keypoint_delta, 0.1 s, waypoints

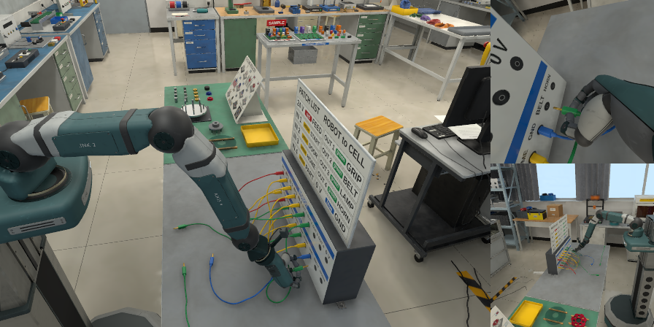R 170 817 590, 64 53 55, 18 60 -78, 2, tips 18 34 107, 19 57 108, 7 45 63. Base. Camera 889, 1 58 81, 100 -1 0

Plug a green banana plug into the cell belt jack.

R510510501500503497499498504t501510495i502490494m500500500 B500500500
